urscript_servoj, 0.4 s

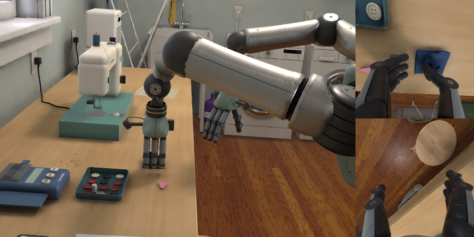R joints 111 13 -117 76 -74 25 61, 614 -97 74, 0 0 -100, 0 100 0, 126, tips 0 -75 145, 23 74 147, 0 74 147, -23 74 147. L joints 106 22 -119 71 -70 22 -83, 649 187 31, 2 -4 -100, 74 -67 4, 28, tips 0 24 145, 23 -22 146, 0 -22 147, -23 -22 147. Torso joints 572. Camera -251 1005 556, 67 -68 -30, -69 -72 7
servoj([1.9373, 0.2286, -2.0372, 1.3210, -1.2917, 0.4350, 1.0709]) # right
rq_move(0) # right
set_thumb([0.000, -0.075, 0.145]) # right
set_index([0.023, 0.074, 0.147]) # right
set_middle([0.000, 0.074, 0.147]) # right
set_ring([-0.023, 0.074, 0.147]) # right
servoj([1.8533, 0.3881, -2.0820, 1.2478, -1.2188, 0.3768, -1.4404]) # left
rq_move(198) # left
set_thumb([0.000, 0.024, 0.145]) # left
set_index([0.023, -0.022, 0.146]) # left
set_middle([0.000, -0.022, 0.147]) # left
set_ring([-0.023, -0.022, 0.147]) # left
set_torso([0.572])

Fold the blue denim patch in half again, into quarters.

servoj([1.9368, 0.2291, -2.0376, 1.3198, -1.2913, 0.4357, 1.0695]) # right
servoj([1.8939, 0.3190, -2.0969, 1.1560, -1.2923, 0.4564, -1.4862]) # left
rq_move(197) # left
set_middle([0.000, -0.023, 0.147]) # left
